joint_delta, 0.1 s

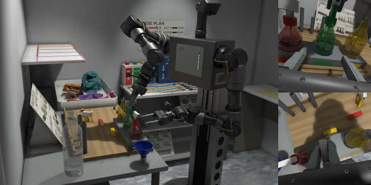R joints 116 -8 -123 117 -72 -10 55, 491 -74 212, 46 -21 -87, -41 -91 0, 20. L joints -8 7 -60 114 38 -18 -12, 409 -36 99, 90 -41 -14, -42 -91 0, 88. Torso joints 803. Base. Camera 1287 1106 695, -56 -77 -29, -81 58 2

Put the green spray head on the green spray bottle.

R492554518476535546428540 L507495503492497497503500 B500500500
